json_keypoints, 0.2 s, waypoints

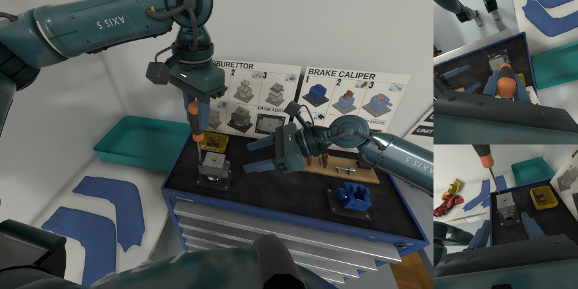R 432 15 125, -3 83 -56, 100 3 0, 66. L 414 144 231, 0 2 -100, 50 87 2, 29. Base. Head 15 44. Camera 108 21 471, 69 18 -70, 25 -97 0
{"right": {"points": [435.3, -84.6, 191.9, 389.4, 13.7, 125.0, 475.0, 16.5, 125.3]}, "left": {"points": [414.4, 141.1, 350.9, 426.6, 165.2, 231.4, 402.0, 122.6, 230.5]}, "base": [0.0, 0.0, 0.000], "head": [0.254, 0.770]}

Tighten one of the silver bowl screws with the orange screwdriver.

{"right": {"points": [435.7, -84.6, 191.7, 389.8, 13.7, 124.9, 475.4, 16.5, 125.1]}, "left": {"points": [415.1, 142.5, 355.9, 420.0, 153.0, 236.1, 410.5, 135.4, 235.8]}, "base": [-0.1, -0.1, 0.000]}
